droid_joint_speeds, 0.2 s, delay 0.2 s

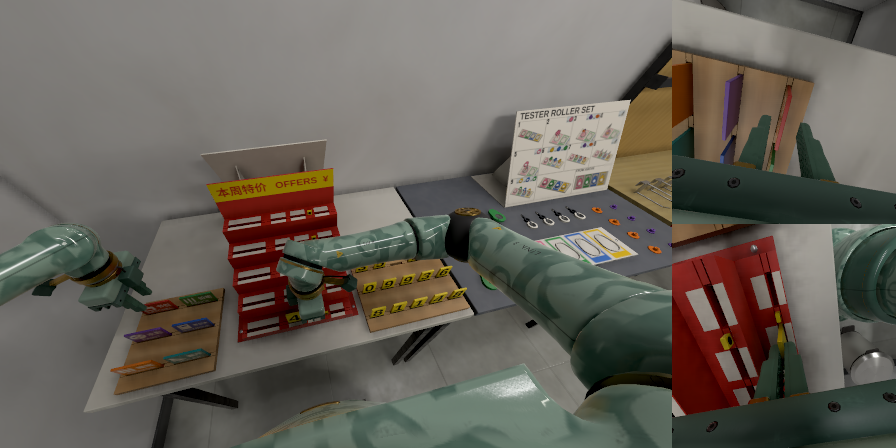R joints 65 15 -92 104 -153 107 146, 339 -8 55, 0 0 -100, -100 0 0, 4. L joints 58 62 -70 94 102 -95 -31, 443 387 74, 0 0 -100, 100 0 0, 30. Torso joints 419. Base. Camera 118 -17 592, 66 -15 -74, -22 -98 0

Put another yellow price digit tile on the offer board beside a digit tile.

[0.00, 0.00, 0.00, 0.00, 0.00, 0.00, 0.00, 1.00, 0.00, 0.00, 0.00, 0.00, 0.00, 0.00, 0.00, 0.73, 0.000, 0.000, 0.000, 0.00]
